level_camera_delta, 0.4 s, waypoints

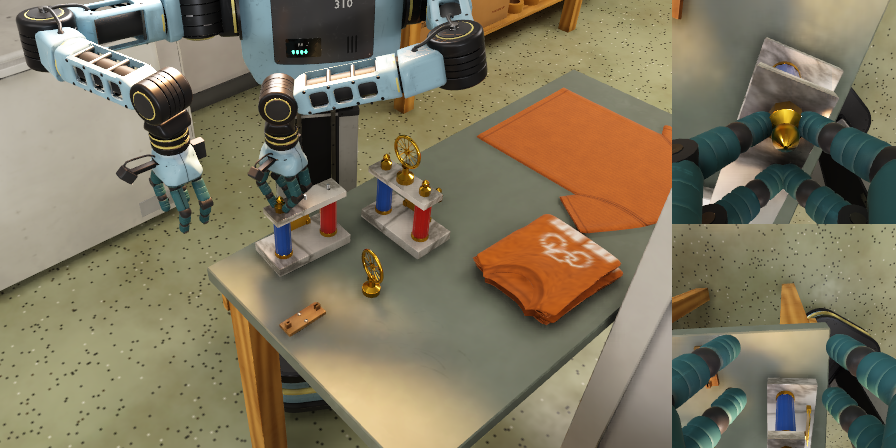R -254 745 855, 0 100 0, -61 0 79, 49, tips 19 -33 131, 19 33 131, -19 32 131, -19 -32 131. L -95 832 988, 1 100 0, -84 0 55, 10, tips 19 14 130, 19 -13 130, -19 -4 130, -19 3 131. Base. Camera 985, 0 67 74, 100 0 0

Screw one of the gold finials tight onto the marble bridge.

R500500500500500500501t500501500i500500500m500500500r500500500 L504499495500542501490t500492497i502515493m500516491r500483491 B500500500
